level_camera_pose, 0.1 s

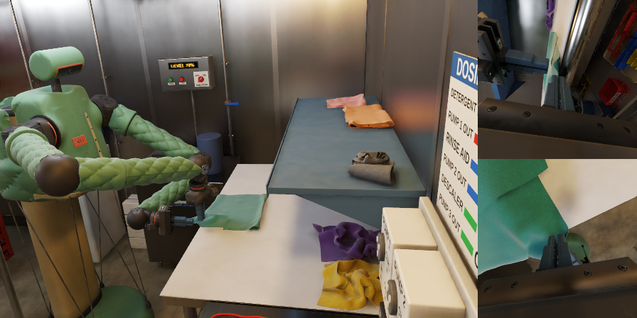R -200 714 1336, -3 100 2, -46 0 -89, 4. L -247 741 1349, 99 11 -7, -10 99 5, 2. Base. Camera 1646, -3 34 94, 100 8 0
R450679584497600502454500411004 L438685587599511493490599505002 B500500500

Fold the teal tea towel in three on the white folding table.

R449680583498600501455500411007 L438685587599511493490599504000
